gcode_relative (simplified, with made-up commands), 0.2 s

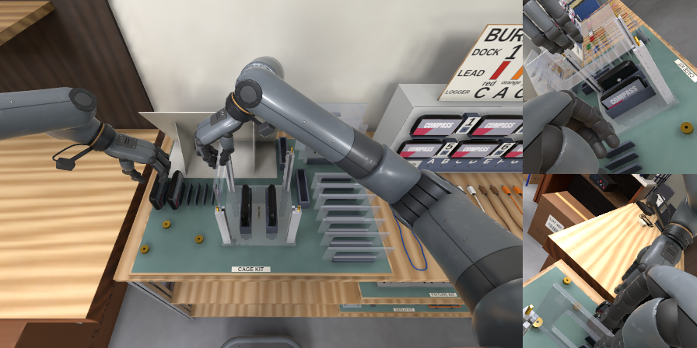R 506 97 287, 0 2 -100, -12 99 2, 1, tips 16 38 124, 24 55 125, 6 54 124, -13 51 121. L 516 285 212, -1 0 -100, -16 99 0, 33, tips 16 -22 124, 26 -72 125, 6 -71 125, -15 -72 121. Base. Head -1 52. Camera 126 -1 716, 62 -1 -78, -1 -100 0

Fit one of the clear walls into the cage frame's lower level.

T1 G91 G1 X0.1 Y1.0 Z-4.5 A0.0 B0.5 C0.5 S0.0
T2 G91 G1 X0.0 Y0.0 Z0.0 A0.0 B0.0 C0.0 S33.5
